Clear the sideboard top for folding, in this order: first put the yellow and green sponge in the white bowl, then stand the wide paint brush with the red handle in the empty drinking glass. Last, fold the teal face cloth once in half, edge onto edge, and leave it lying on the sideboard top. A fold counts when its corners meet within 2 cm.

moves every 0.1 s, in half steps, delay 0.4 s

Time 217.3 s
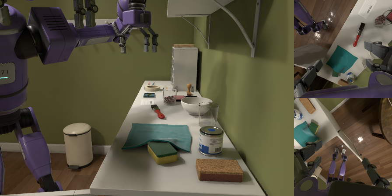C516 R457498358500600499424500436128e380466343 L490516482498600501574501567128e463492552

hold
R500504500 L500504500
R500516500e506522497 L500514500e500512500
R502530498e509542495 L500526500e502526498
R502542498e509554493 L500538500e502538498
R502546500e509556491 L502546498e502544498
R500552500500500502500e506558489 L500552500e498544500
R500542502e505546491 L500544500500500502500e496534501
R500538500e503544493 L500538500e500534498
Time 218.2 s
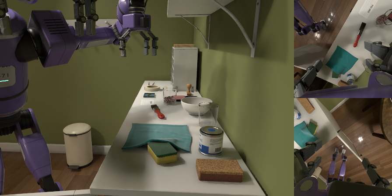C516 R457503357500600500424500436128e381471342 L490520482498600502574501567128e463495552

R500540500e505548491 L500540500e500542498
R500540500e505548491 L500540500e500542498
R500540500e505546491 L500538500e500540498
R500540500e505546491 L500538500e500540498
R500542500e505550491 L500542500e500544500
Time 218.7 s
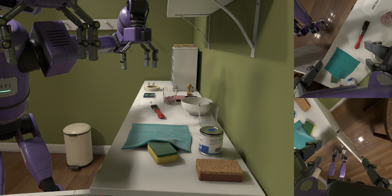C516 R457515357500600500423500436128e383485340 L490533482497600502574501567128e462506552

R500536500e503542491 L500538500e498538500
R500536500e503540491 L500538500e498536500
R500538500e503540491 L500538500e498538500
R500538500e502540490 L500538500e498540498
R500536500500500500500e502540490 L500538500e500544498
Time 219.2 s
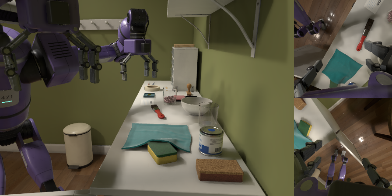C516 R457527357500600500424500436128e384499337 L490544482497600502574501567128e462518552

R498528500e503536491 L500530500500500498500e501542496
R498514500e503522495 L500516502e500530500
R498502502 L498504502e500510500
R500498502500500498500
hold
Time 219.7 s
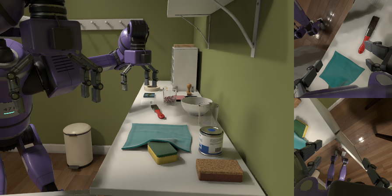C516 R457537357500600500424500436128e385510335 L491555482497600502574501567128e462529552

hold
R500502500
L502502498500502500500
L503504493500508500500e500492500
L503504483500518500497e503482495
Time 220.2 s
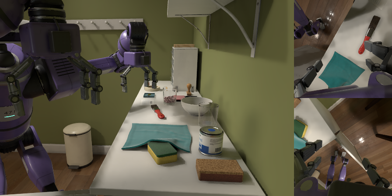C516 R457537358501600499423500436128e385513334 L490556482498600502574501567128e462533552

L506504473500532500500e506464489
L512504462500546500494e510452484
L517506455500556500500e517458479
L518506449498562500500e528472469
L518508445498562500500
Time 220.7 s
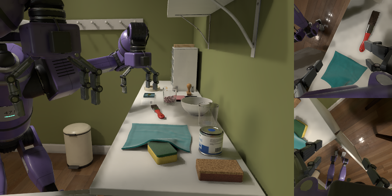C516 R457538358501600499423500436128e385513334 L491556479498600502581501559128e463531551

L518510445500562498495
L516508445500564498500
L514506447500564498497
L514508449498562498500
L515510451498562500497
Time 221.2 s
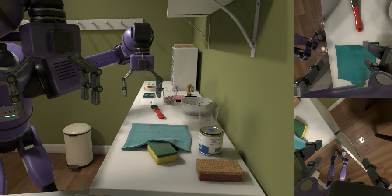C516 R457538358501600499424500436128e385513334 L495558466498600503600502506120e469521544

L514508449500564500500
L514506445500564498497
L514506445500562498500
L516508447498562500500
L516508449498564500497
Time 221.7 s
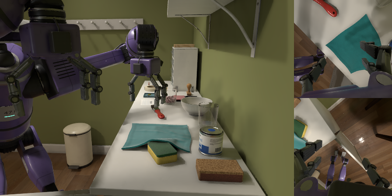C516 R457538358501600499423500436128e385513334 L500560452500600503585501447111e478519532

L514508447500564498494
L514508445500564498500
L514508447498564500500
L514508449498562500500
L517506451500562498495e515498453
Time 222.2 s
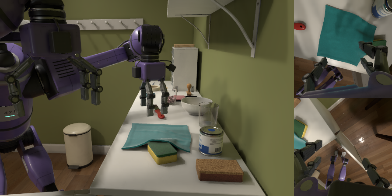C516 R457538358501600499424500436128e385513334 L505563436502600502532501405102e486514516

L516506449500564498500
L516508447498564498497
L514504445498564498500
L512504448500564500497
L514504447500564500500
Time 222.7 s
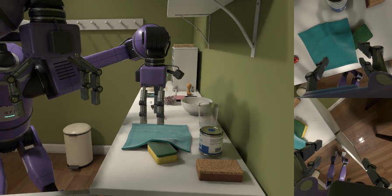C516 R457538358501600499424500436128e385513334 L509564423502600501478501403097e489513505

L514504449498560498500
L513506455498554498500e505506457
L513506464500546498500
L508504474500532500500
L504502485500518500503
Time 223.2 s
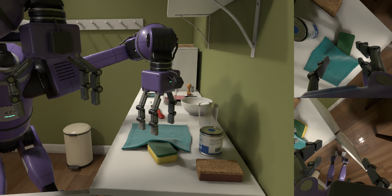C516 R457538358501600499424500436128e385513334 L513566408502600499425501434090e492511490

L501502496500508498503
L500500500498502498503
L500500500498498500495
L500500500500498500500
hold
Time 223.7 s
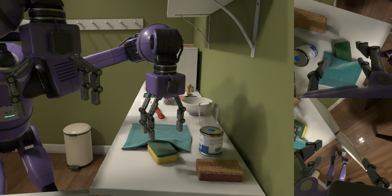C516 R457538358501600499424500436128e385513334 L515567400501600499408501461091e492512480

L500500500500500500505
hold
hold
L500508498500502500500
L500516498500502500497
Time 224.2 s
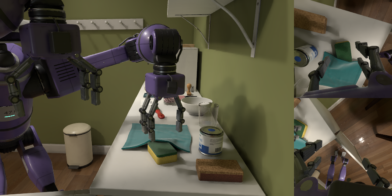C516 R457538358501600500424500436128e385513334 L515567400502600498408501461088e492512481

L500530498500504500507
L500542498500506500500
L500550498500506500500
L500552498500504500500
L500544498
L502534498
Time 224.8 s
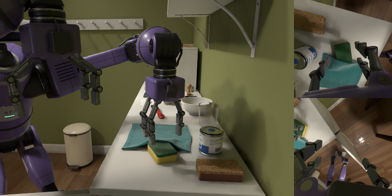C516 R457538358501600500424500436128e385513334 L515572399502600498407501463085e493514481

L500522498
L498512498
L498506500
hold
L500500500
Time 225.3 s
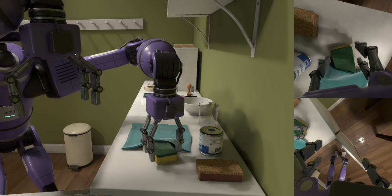C516 R457538358501600500424500436128e385513334 L516583399502600498406501465085e493516480

L500500500500500500473
hold
hold
hold
hold
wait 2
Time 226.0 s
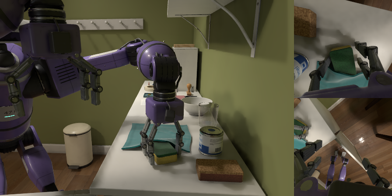C516 R457538358501600500424500436128e385513334 L515585399502600498406501465085e493516480

hold
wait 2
L501494494493500497500
L504490487487500496500
L508484476479500493500
L513478468474500490500e500506528
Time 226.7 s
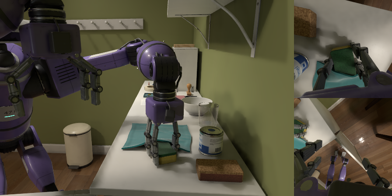C516 R457538358501600500424500436128e385513334 L515585399502600498406501465059e493516480

L513468468478500491500e499500518
L514462474485500496500e499494504
L507454483496500501500e498490488
L501454494509500503500e498490474
L498462500510502502500
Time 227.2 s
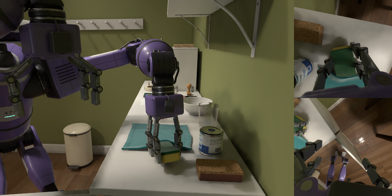C516 R457538358501600500423500436128e385513334 L517580393508598482406501465059e493516485

L496478501507500503500
L498490502504500501500
hold
hold
hold
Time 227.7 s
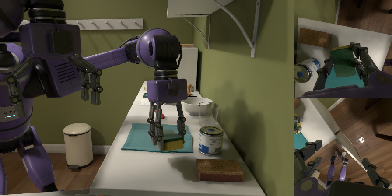C516 R457538358501600500424500436128e385513334 L518569390507598483406500466059e493514481

L500500500
L503498506500496500500
L504496515500488500500
L508492535500478502500
L509486557501466504500
L512482577499452504500
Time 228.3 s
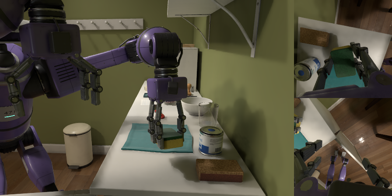C516 R457538358501600500424500436128e385513334 L518568391507598484406501465059e493513481

L516480591501444504500
L519480596501440504500
L516480593499438504500
L516482593499438504500
L519484596501438504500
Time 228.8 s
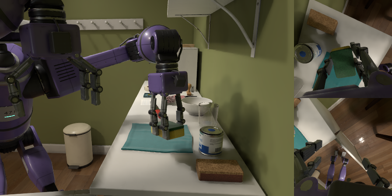C516 R457538358501600500424500436128e385513334 L521566403509599486419499442059e492513491

L521484598500438502500
L521482598498438502500
L523482596498438502500
L529488595498440500500e474508553
L537494591498440500500
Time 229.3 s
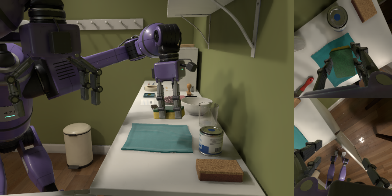C516 R457538358501600500424500436128e385513334 L525560430513599491466496406059e487514511

L541500593498440500500
L545502592496440499500
L548504590496440499500
L550504589495440497500e484504525
L549504592495440497500e482502525
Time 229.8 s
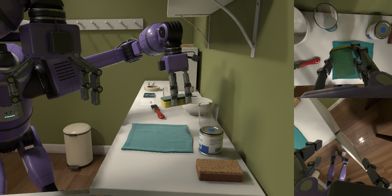C516 R457538358501600500424500436128e385513334 L532557456515599496524493403059e480517527

L549506594495440497500e483500521
L555508591493440497500e490500512
L553506583495444495500e495500507
L544502572495452495500
L531500554495462497500
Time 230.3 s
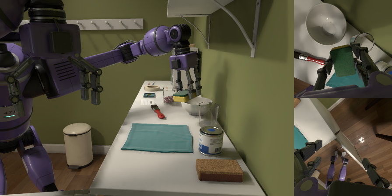C516 R457538358501600500424500436128e385513334 L545558482517598501574488433059e475519536

L522500537497474496500
L513500520500486498500
hold
L500500500
hold
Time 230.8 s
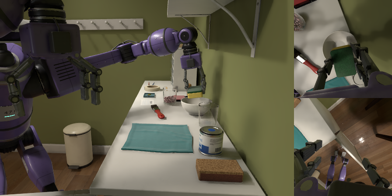C516 R457538358501600500424500436128e385513334 L557559503518598504596483477059e473519538

hold
L500506500
L500514500
L500524500
L500532500
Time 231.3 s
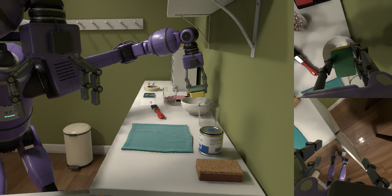C516 R457538358501600500424500436128e385513334 L559559505519598505597482483059e474519538

L500540502
L500544502
L498540502
L498530502e495498505
L500518502
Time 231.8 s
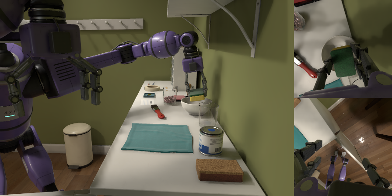C516 R457538358501600500424500436128e385513334 L559565505519598505597482483059e473520539

L500510500500500498521
L500506500
hold
hold
hold
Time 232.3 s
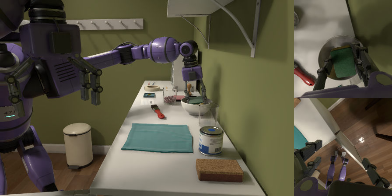C516 R457538358501600500423500436128e385513334 L559574506519598505597482483059e472521540

hold
hold
hold
L500498500500500500503
L500498502500500500510
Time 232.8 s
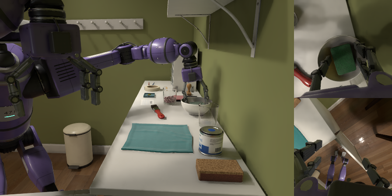C516 R457538358501600500424500436128e385513334 L559574506520598505597482483080e472521541

L500494502
L498488500500500500514
L493476497500498502500
L485468494500496502494
L464468489499492504500
L441474487497486509483
L419488484496482511500e472500529
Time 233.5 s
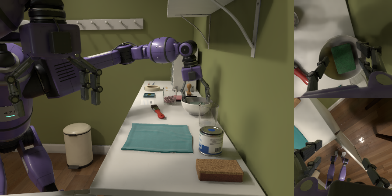C516 R457538358501600500424500436128e385513334 L559573506520598505597481483094e471521541

L404504479494478513473e463504536
L395510478494474515500e465506534
L395510476494474515492e468508529
L406508478496478515500e469502525
L422506480498482512497e478502518
